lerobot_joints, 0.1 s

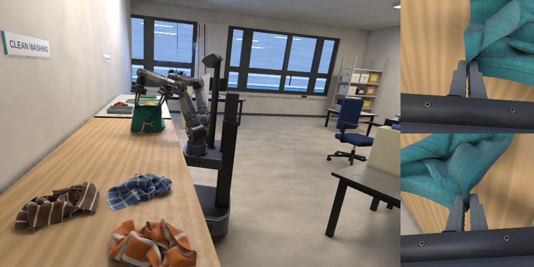R joints -1 16 56 91 -29 69 -53, 383 38 1040, 32 37 -87, -85 -31 -44, 7. L joints -48 43 -47 46 -3 98 120, 545 109 1041, 15 20 -97, -92 -34 -21, 3. Torso joints 338. Base. Camera -150 1684 1318, 12 -95 -28, -99 -14 7
{"right_j1.pos": -1.4, "right_j2.pos": 15.6, "right_j3.pos": 56.2, "right_j4.pos": 91.3, "right_j5.pos": -28.5, "right_j6.pos": 68.5, "right_j7.pos": -53.4, "right_grip.pos": 6, "left_j1.pos": -47.9, "left_j2.pos": 43.5, "left_j3.pos": -46.9, "left_j4.pos": 45.5, "left_j5.pos": -2.6, "left_j6.pos": 98.5, "left_j7.pos": 120.0, "left_grip.pos": 3, "t1.pos": 338.1, "forward.pos": 0.0, "left.pos": 0.0, "turn_left.pos": 0.0}

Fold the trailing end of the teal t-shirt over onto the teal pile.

{"right_j1.pos": -1.3, "right_j2.pos": 15.5, "right_j3.pos": 56.2, "right_j4.pos": 91.3, "right_j5.pos": -28.4, "right_j6.pos": 68.5, "right_j7.pos": -53.5, "right_grip.pos": 7, "left_j1.pos": -48.2, "left_j2.pos": 43.3, "left_j3.pos": -46.9, "left_j4.pos": 45.9, "left_j5.pos": -2.7, "left_j6.pos": 98.2, "left_j7.pos": 120.1, "left_grip.pos": 0, "t1.pos": 338.1, "forward.pos": 17.2, "left.pos": -50.1, "turn_left.pos": 0.0}
